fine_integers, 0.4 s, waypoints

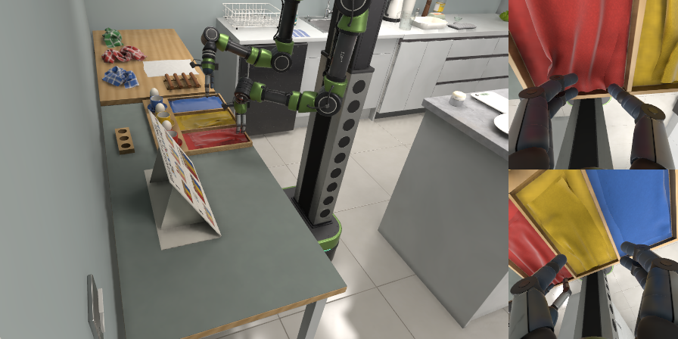R 432 -263 952, 0 0 -100, -37 -93 0, 79, tips 0 -49 146, 12 47 147, -12 47 147. L 340 -74 842, 0 -2 -100, -18 -98 2, 43, tips 0 31 146, 12 -30 147, -12 -30 147. Base. Camera 875 1280 1685, -34 -73 -60, -93 37 8
43246,-26266,95154,30847,-5896,-44,7891,0,-4864,14570,1151,4734,14671,-1152,4740,14651,34046,-7404,84219,31087,-2754,-36,4342,0,3055,14550,1151,-3010,14677,-1152,-2985,14673,0,0,0

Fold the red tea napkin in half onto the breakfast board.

43257,-26270,95142,30847,-5895,-46,7949,0,-4893,14569,1152,4733,14669,-1151,4779,14650,34061,-7359,82895,31043,-2818,-37,4411,0,3111,14559,1152,-3063,14689,-1151,-2984,14684,-11,3,-6
